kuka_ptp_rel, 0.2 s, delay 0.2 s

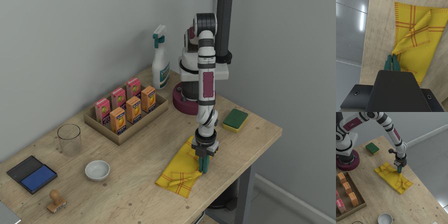R joints 1 42 110 -9 32 24, 379 -6 917, 0 0 -100, -54 -84 0, 2. Camera 1574 -197 2245, -75 4 -66, 6 100 0

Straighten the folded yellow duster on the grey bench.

PTP_REL {A1 0.42, A2 -4.56, A3 1.91, A4 -0.78, A5 3.03, A6 -2.75}
GRIP(30.4)
